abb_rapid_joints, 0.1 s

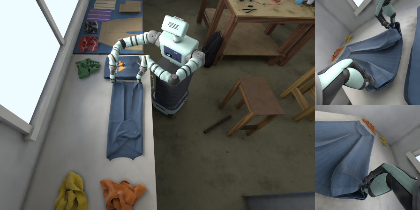R joints 62 64 -30 95 92 -84 37, 628 -269 855, -2 -1 -100, 91 41 -2, 0, tips 12 32 104, 18 44 105, 4 41 104. L joints 102 17 -70 96 97 -130 152, 494 -103 856, -2 -2 -100, -98 -17 2, 0, tips 8 -40 102, 16 -28 99, 3 -45 105. Torso joints 131. Base. Camera 1179 506 1932, -46 -27 -85, -58 81 6
T_ROB_R: MoveAbsJ [62.5,63.9,-30.0,95.5,92.1,-83.8,36.8], vmax, fine, tool0;
T_ROB_R: g_MoveTo 0.0;
T_ROB_R: Set_thumb [12.4,32.3,103.9];
T_ROB_R: Set_index [17.7,43.5,105.0];
T_ROB_R: Set_middle [3.8,40.7,104.2];
T_ROB_L: MoveAbsJ [101.9,16.7,-70.5,96.2,97.3,-130.0,151.8], vmax, fine, tool0;
T_ROB_L: g_MoveTo 0.0;
T_ROB_L: Set_thumb [8.0,-39.6,102.4];
T_ROB_L: Set_index [16.1,-28.1,99.2];
T_ROB_L: Set_middle [2.5,-44.8,104.9];
Set_torso [130.8];
Set_base [0.0,0.0,0.0];

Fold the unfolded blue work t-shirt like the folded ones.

T_ROB_R: MoveAbsJ [66.0,63.8,-31.3,94.2,94.5,-87.4,38.3], vmax, fine, tool0;
T_ROB_R: Set_thumb [17.5,64.9,84.7];
T_ROB_R: Set_index [15.8,21.7,92.1];
T_ROB_R: Set_middle [4.3,30.5,98.0];
T_ROB_L: MoveAbsJ [103.6,17.5,-69.2,95.4,100.2,-130.2,150.7], vmax, fine, tool0;
T_ROB_L: Set_thumb [17.2,-68.9,84.3];
T_ROB_L: Set_index [14.5,-17.8,91.8];
T_ROB_L: Set_middle [4.5,-32.2,98.1];
